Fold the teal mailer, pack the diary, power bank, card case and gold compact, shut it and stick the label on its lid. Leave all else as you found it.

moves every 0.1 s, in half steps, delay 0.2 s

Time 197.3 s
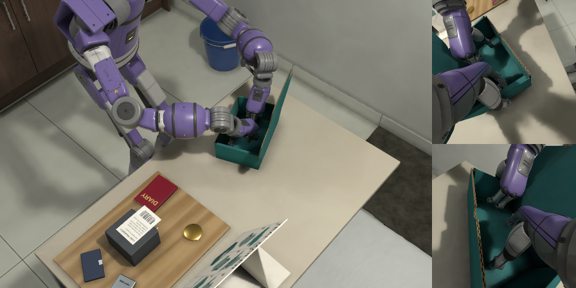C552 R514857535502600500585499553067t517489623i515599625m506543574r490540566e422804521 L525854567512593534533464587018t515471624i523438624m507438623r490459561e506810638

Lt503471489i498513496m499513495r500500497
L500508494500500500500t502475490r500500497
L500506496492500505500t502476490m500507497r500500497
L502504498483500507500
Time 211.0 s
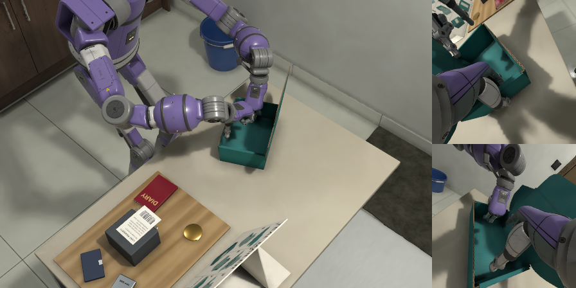C552 R510831531508599507574489567071t515488623i516606624m506543574r490540566e418794514 L524854567514597521531475592009t515468624i523444624m506445621r490456557e505815646

hold
Lr500501500
hold
hold
hold
Lr499500500
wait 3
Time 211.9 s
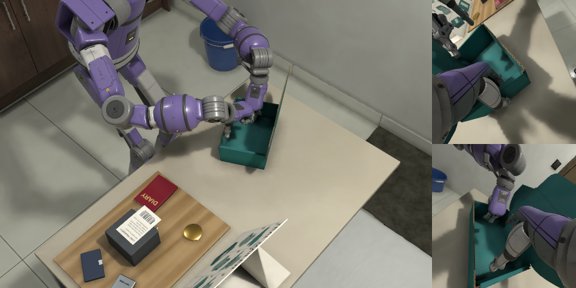C552 R510831531508599507574489567071t515488623i516606624m506543574r490540566e418795514 L524854567514597522531475592009t515468624i523444624m506445621r490457557e505814646

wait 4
Lt500496499r501500500
hold
hold
Li499501499
hold
hold
Lt501497499i500501500
hold
R498498494500502500500i500499500 Lt501498500i502494502m500496504r500503510
R481494461500516502500 L500502502t500500501m500498504
R462488425498530502500t500500501 Lm500500502r500502507
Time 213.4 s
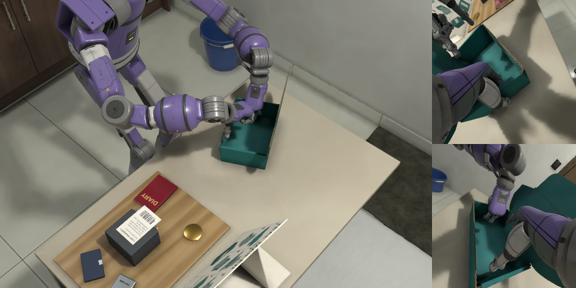C552 R510831531508599507574489567071t515488623i516606624m506543574r490540566e418795514 L524854567514597521531475592009t515468624i522444624m506445621r490456557e505814646

R453486412498538502500i499500500e435482471 L500502500m500504500
R451486414498540502500e434480473 Lm500505500
R450488428498538504500e436486481 Lm500505500
R447492436500538504500e433486485 Lt501489497i499504499m499502498r500500499
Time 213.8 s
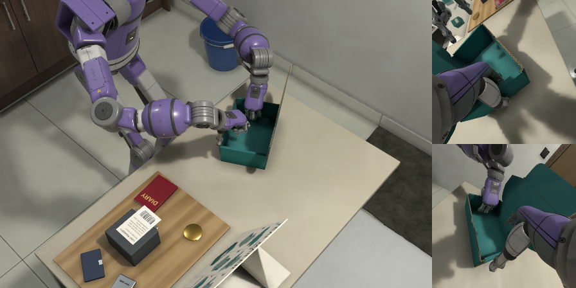C552 R502829516508600504587491549071t515488623i515605624m506543574r490540566e405791508 L524855567514597521531475592013t515469625i524438626m507444625r490460566e505815646

R441496447500538502500 L500500498500504500500t502480493i499508497m499505496r500500497
R434502457500538502500 L500500494500508500500t502475490i498511496m499509494
R431502469500538504500 L499498490500512500500t502479492r500500497
R426502474500538504500 L499498488500514500500m499511495r500500497
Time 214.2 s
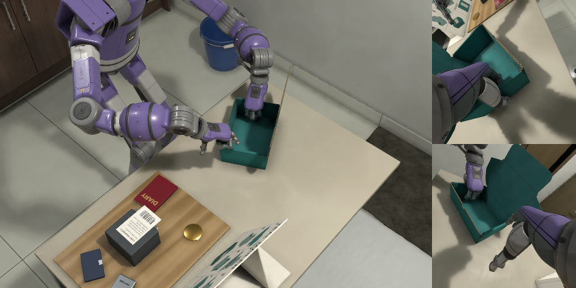C552 R490827503507600502597493522071t515488623i515605624m506543574r490540566e389789506 L524855567515597521533475591006t516464624i523442624m506445625r490459564e505814646

R426504476500538502500 L497498484500516500500r500500497
R426504476500538502500 L497498482500520500500t500480493r500500497
R428504476502538504500 L496498480500522500500
R430506476502538504500 L496500480500524500500t500480492r500499497
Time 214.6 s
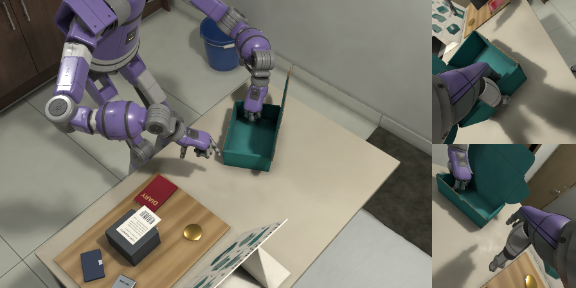C552 R474828497505600500600495493071t516488623i515605624m506543574r490540566e372784506 L524855564517597519543476587005t516464624i522442624m505446625r490459561e505813642

R430506478500538504500 L494500478500522500500
R430506476500538504500 L494500480500522500500
R429514470500536502500 L495500482500520500500t499480492m500509495r500499498
R435526463500534502500 L497502486500516500500
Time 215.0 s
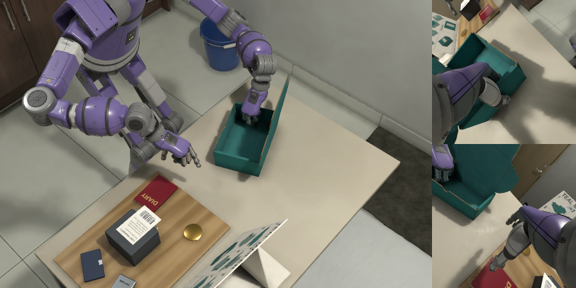C552 R458829491502600500594498465071t516488623i515605624m506543574r490540566e358776509 L523855559520597516557476578005t516464624i522442624m505446625r490458558e505810636

R440540457500530502500 L499500486500512500500
R450546458502526502500 L497502488500510500500
R468532473500516502500
R489510491
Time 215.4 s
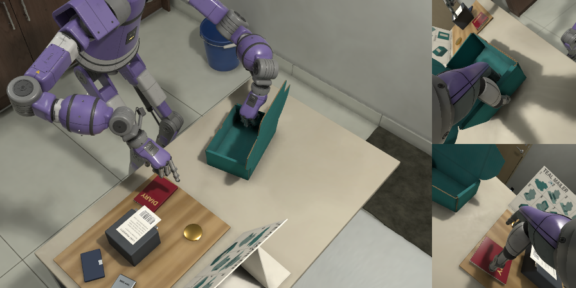C552 R446834484501600499584499445071t516488623i515605624m506543574r490540566e352771511 L522855556521597514565476572005t516464624i522442624m505446625r490457556e505809632

Lt498481492
L500500500
hold
hold
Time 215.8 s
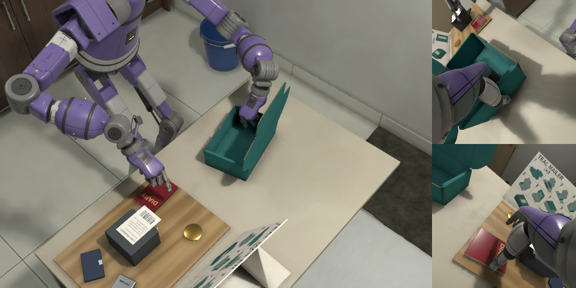C552 R442838481500600499580499440071t515488623i515605624m506543574r490540566e351771512 L522855555521597513567476570005t516464624i522442624m505446625r490457556e505808632

hold
hold
Lt497481492
L498498500
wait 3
L500498500t498489496i500505498m500505497
Lt500499500i500501500m500501500
L500498500t500501500i500499500m500499500
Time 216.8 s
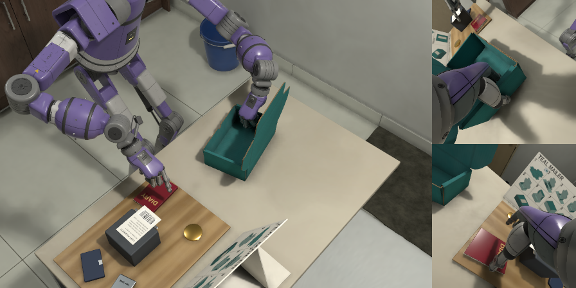C552 R442838481500600499580499440071t515488623i515605624m506543574r490540566e351771511 L522855555521597513567476570006t516464624i523442624m505446625r490457556e505808632

Lt500501500i500498500m500498500
Lt500501500i500498500m500498500
Lt500502500i500497500m500497500
Lt499508499i500491500m500489500r500501503
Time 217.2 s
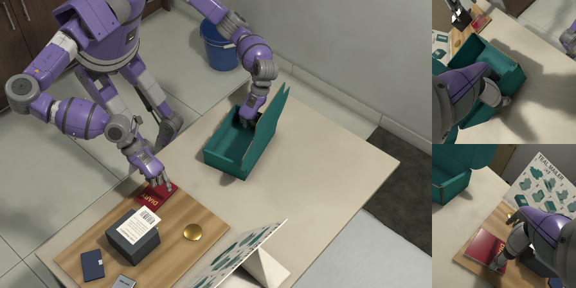C552 R442838481500600499580499440071t515488623i515605624m506543574r490540566e351771511 L522854555521597513567476570010t516467624i523440624m505444625r490457556e505808632

Lt499512500i500488501m500485500r500501505
Lt499509500i501491501r500501505
Li501497500m501494500r500501505
Li501500500r500501505
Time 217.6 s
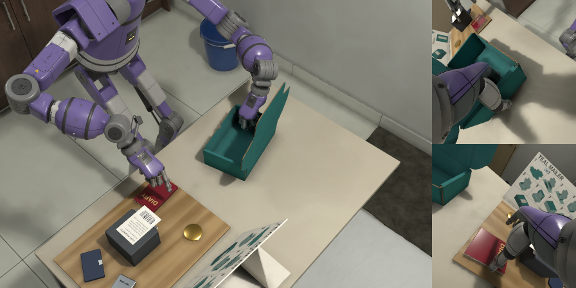C552 R442838481500600499580499440071t515488623i515605624m506543574r490540566e351771511 L522854555521597513567476570031t515476624i523429625m505431625r490458560e505808632

Ri501500500m500500503 Lr500501504
Ri504501500m499504520
Ri507501500m499525542
Rt500499500i507501500m500549544
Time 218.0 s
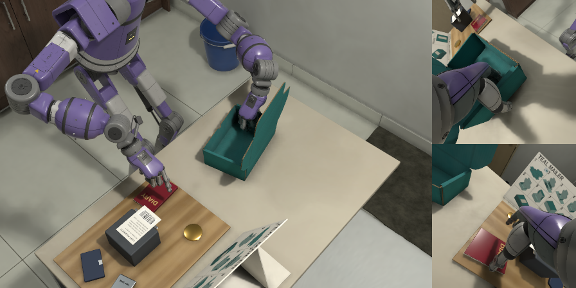C552 R442838481500600499580499440070t515488623i516604624m506543577r490540566e351771511 L522854555521597513567476570036t515478624i524428625m506428625r490460566e505808632

Rm501556527
Rm501533508
Rm501517500
hold
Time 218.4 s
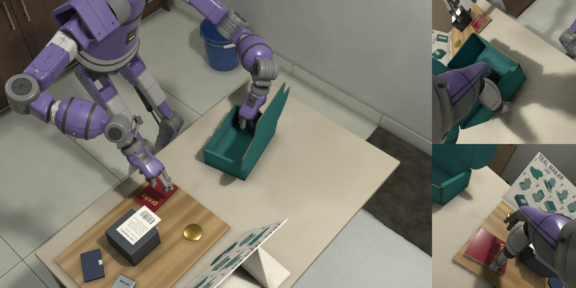C552 R442838481500600499580499440096t515487623i523606624m506600626r490540566e351771511 L522854555521597513567476570036t515478624i524428625m506428625r490460566e505808632

R500504500 L500496500
R496536500500502500500 L500470500
R492574501m500501500 L500440500
R494580500 L500428504
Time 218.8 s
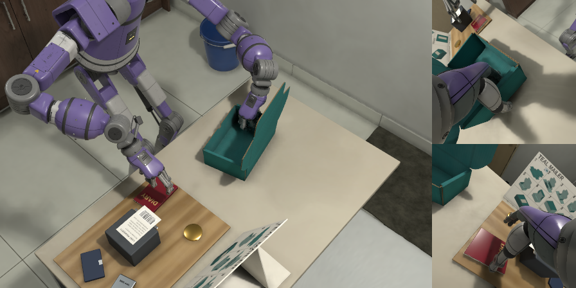C552 R442839481501600499580499439096t515488623i523606624m507606625r490540566e351771511 L522853556521597513567476570036t515478624i524428625m506428625r490460566e505808632

R498568500t500502501i500494502m500498500 L503428508498498500500t500498500i500502500m500502500
R500538500t500508502i500488502m500492500 L508436521496494502500t500496500m500501500
R500514500t500511501i500486501m500489500 L513446535494488502500t500499500i500501500
R500502502t499512501m500489500 L522458552490482505500t500496500i500502500m500502500
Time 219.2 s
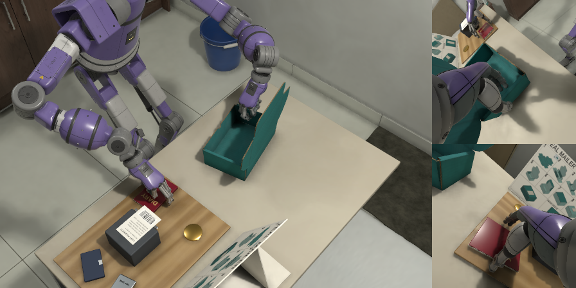C552 R441855481500600500579500439096t516489623i523602625m506605625r490540566e353777511 L522839557521597512566477571034t515477624i524429625m506429625r490460566e508804632

Rt499500500i500501499m500495500 L529468566487478507500t501490498i499505499m500505499r500500497
Rt500497500i500503500m500495500 L534478577483476509500t500499500i500501500m500501500r500500501
Rt500504500i500498500m500499500 L539484587481472510500t500504501i500498501r500500501
Rt500513501i500493501m500495500r500501498 L540488591483470509500i500497501m500498501
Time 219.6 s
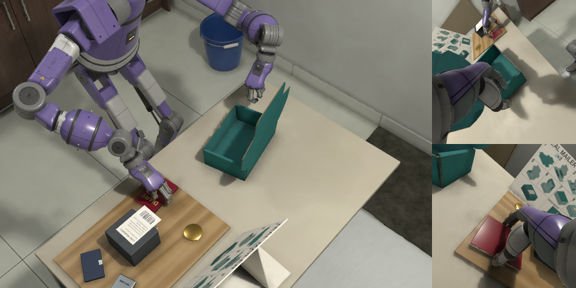C552 R441855481501600499579499439085t515495624i524595625m506595625r490540566e353778511 L528829571515599505554488583023t516470623i523433625m506432624r490460565e511806649

Rt501521501i500489501m500492500r500500497 L538488595483470507500i500499500
Rt501522501i499488501m500489500r500500497 L536486591481472508500
R500498500i499487501m500488500r500500497 L536486591481472510500
R500484500r500500497 L538484593483470509500
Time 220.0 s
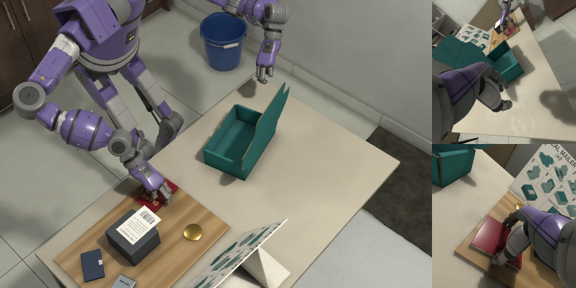C552 R441855481501600499579499439080t515499625i524594625m507594625r490540564e353778511 L535827588510599495537501593031t515476625i524430625m506430625r490460566e509809666

R500464500r500500497 L538484591483470509500
R500438500i499488500m499490499r500501497 L538484593481470510500
R500424498 L538486591481472508500
R502446500r500501497 L538488591483472507500
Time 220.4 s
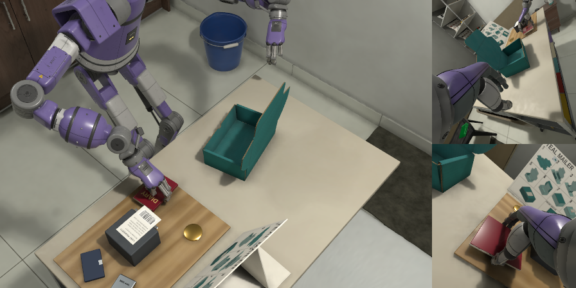C552 R441850481501600499579499439080t515499625i524593626m507593626r490540560e353776511 L543823607506598482515517597031t515476625i524430625m506430625r490460566e503808687

R502480500 L539488589483472509500
L539488587483470509500
Rr500501499 L537488583485472507500
L523492558488482505500
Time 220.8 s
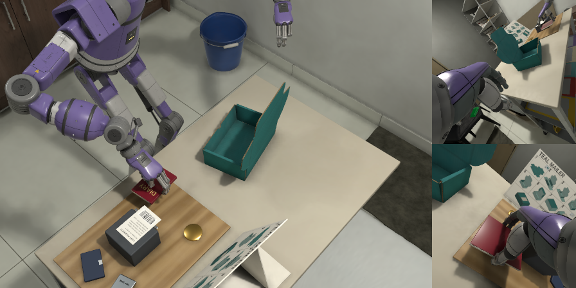C552 R441841481500600499579499439080t515498625i523593625m506593625r490542556e351771512 L552820629505594468490533594031t515476625i524430625m506430625r490460566e492808703

hold
hold
L500500498502500500500
R502496502 L500500500
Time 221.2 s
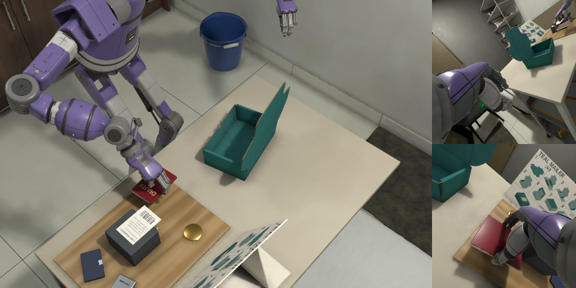C552 R441841481500600499579499439080t515498625i523593625m506593625r490543556e351771512 L555818636506593463482538591031t515476625i524430625m506430625r490460566e488809705

R521466508
R543436517
R568440527500496500500e541526483
R585464531500492500500
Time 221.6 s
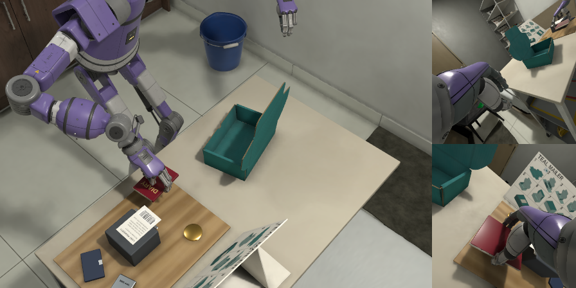C552 R445834482501600499579499439080t515498625i523593625m506593625r490543556e353772511 L555818636506593463482537591031t515476625i524430625m506430625r490460566e489809705

R593484533500490500500
R597496534500490500500
R599500538500490500500
R596502540500490500500
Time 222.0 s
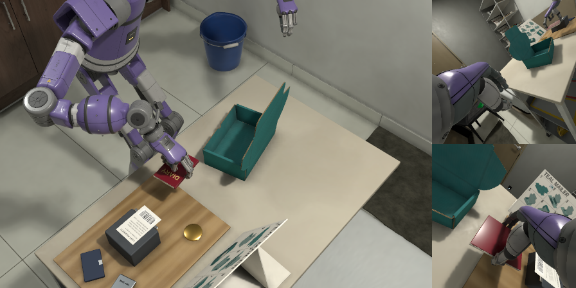C552 R462829488501600500582499443080t515498625i523593625m506593625r490543556e364780507 L555818636506593464482537591031t515476625i524430625m506430625r490460566e489809705

R594502547500490500500e592530499
R589502553500492500500
R583502561
R574506566498496500500
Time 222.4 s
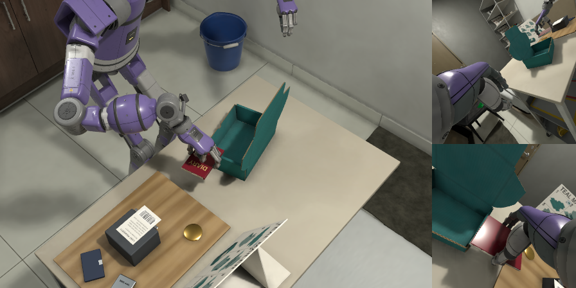C552 R485830500500600500587500450080t515498625i523593625m506593625r490543556e389791506 L555818636506593464482537591031t515476625i524430625m506430625r490460566e489809705

R568504575
R563504583500498498500
R561508583t500522501m501490500r500501500e570516524
R554518576
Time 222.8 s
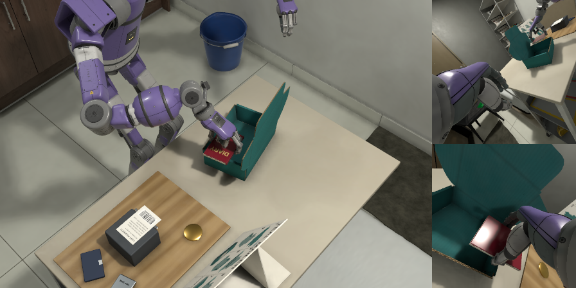C552 R500831516500600500588500452080t515498625i523593625m506593625r490543556e406796511 L555818636506593464482537591031t515476625i524430625m506430625r490460566e489809705

R543538561
R527560542
R514580525
R507584511
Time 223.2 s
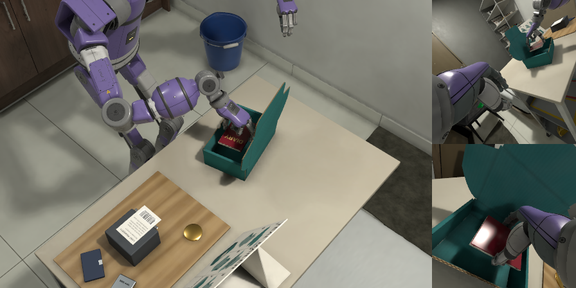C552 R510839529500600500588500452080t514498625i524593625m507593626r490544556e417801517 L555818636506593464482537591031t515476625i524430625m506430625r490460566e489809705

R502580506e495526516
R502562502
R500536500
R500514500
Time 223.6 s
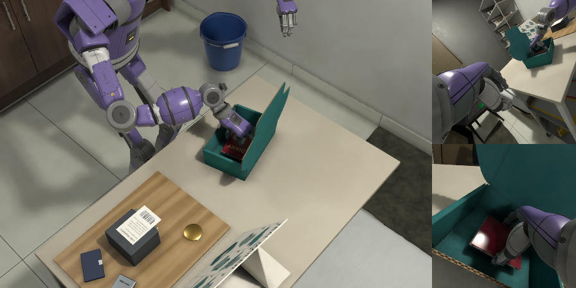C552 R511855531500600500588500452080t514498625i524593625m507593626r490544556e416807521 L555818636506593463482537591031t515476625i524430625m506430625r490460566e489809705

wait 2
R498504498t501518501i499491501m500493500
R498502498t500507501i500497500m500497500
Rt500499500i500501500m500501500
R500494498t500499500i500501500m500501500
R498456498t500499500i500502500m500502500
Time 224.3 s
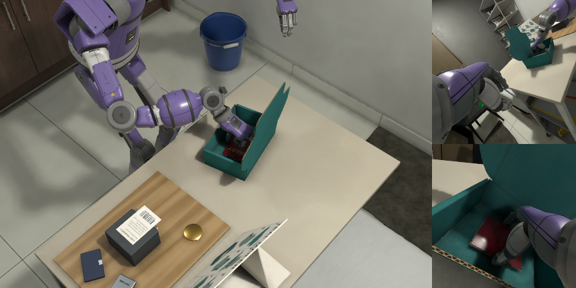C552 R511856531501600499588499452081t514497624i524593625m507593625r490544556e416808521 L555819636506593463482537591031t515476625i524430625m506430625r490460566e489809705

R498412494t500498500i500502500m500502500
R491394487t500495500i500507500m500506500r500499502
R480400476t501494499m500508500r500498506e493454468
R464426455t501497500r500497507e471458464
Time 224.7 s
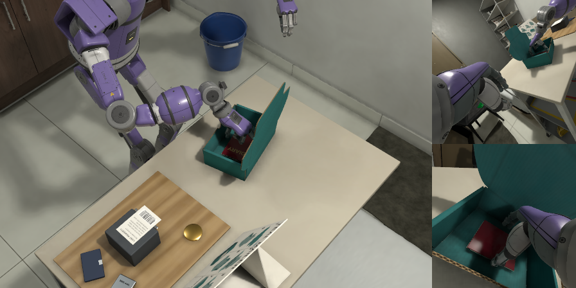C552 R511844530501600500588499452087t514494624i524596625m507596625r490544556e416803518 L555818636506593463482537591031t515476625i524430625m506430625r490460566e489809705

R453454438i500503500r500498506e451468466
R442476424i500502500r500499504
R435484421
R431490419r500500502
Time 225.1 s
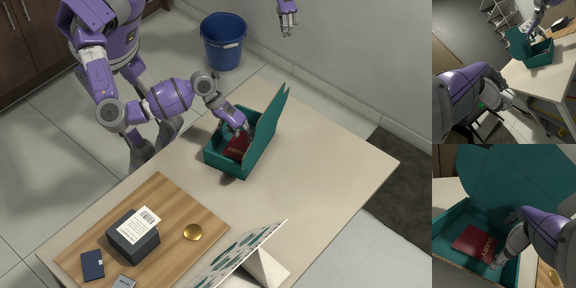C552 R504831521501600499588499452096t515490624i524603625m507603625r490540563e410797512 L555818636506593463482537591031t515476625i524430625m506430625r490460566e489809705

R431494421t500506501i500497501m499497500
R429496419t500508501i500492500m499492500
R429498417i500490500m500495500
R429498417t500504500i500498499m500495500e427466492
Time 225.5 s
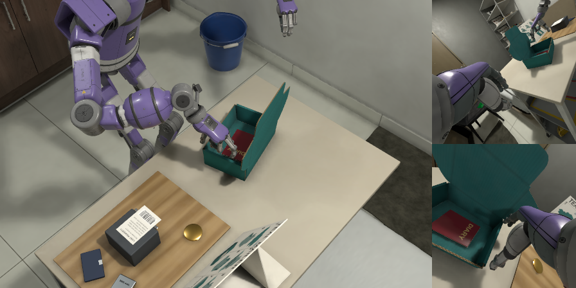C552 R489828504501600500588499452096t515492624i524603625m507603625r490540566e393792507 L555818636506593463482537591031t515476625i524430625m506430625r490460566e489809705

R427500420500498500500t500501500i500501500m500499500
R427498418t500508501i500497501m500495500r500500499
R427498412t500501500i500497500m500498500r501500500
R429498415t500506500i500498500m500497500r500500499
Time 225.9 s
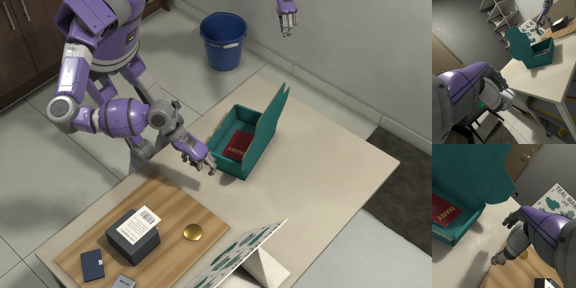C552 R472828484501600500588499453082t515499625i524596626m506596625r490540566e374784506 L555818636506593463482537591031t515476625i524430625m506430625r490460566e489809705

R431500421500498502500t500514500i499494501m500493500r500500497
R432500423t500498500i500500499m501500500r500500501
R429500421i500502499m500502500
R431500421r500500502
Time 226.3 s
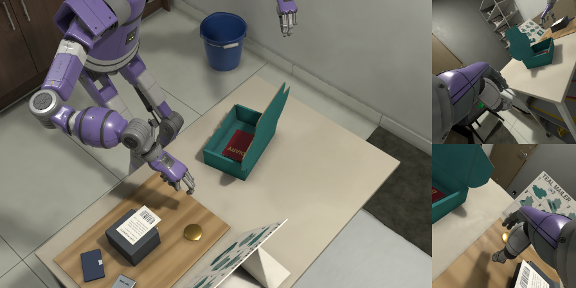C552 R457828466500600500589500454064t515510625i523590626m506589625r490540564e366780507 L555818636506593463482537591031t515476625i524430625m506430625r490460566e489809705

R431500419500498500500t500496499
R431502421
R434500425
R460500455e508494497
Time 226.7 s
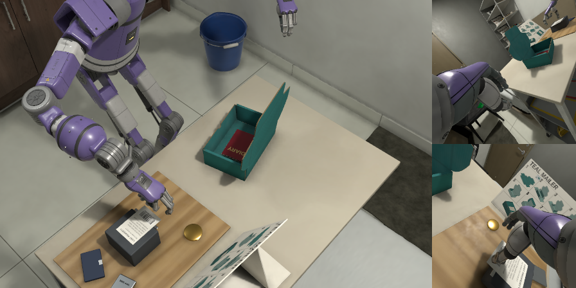C552 R443828451500600500589500455077t515501625i524593625m506593625r490540566e364778507 L555818636506593463482537591031t515476625i524430625m506430625r490460566e489809705

hold
R500498498498500500500
hold
hold
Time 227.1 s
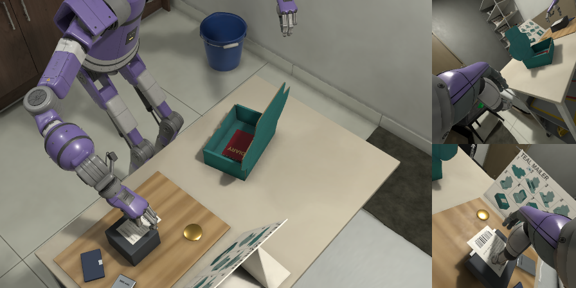C552 R434828441501600500589500455078t515500624i524593625m506593625r490540566e365778506 L555818636506593463482537591031t515476625i524430625m506430625r490460566e489809705

hold
B501497500
B504491500
B507485500
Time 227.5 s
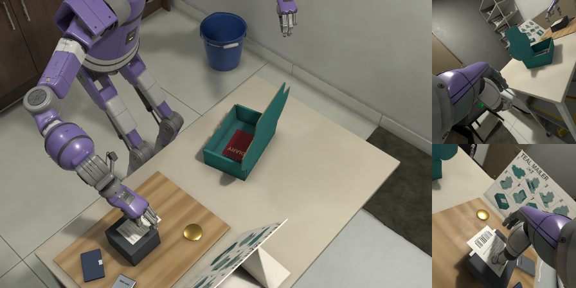C552 R434827440501600500589499455078t515500624i524593625m506593625r490540566e365778506 L555819636506593463482537591031t515476625i524430625m506430625r490460566e488809704

B509479499
B511474499
B512470499
B513467499
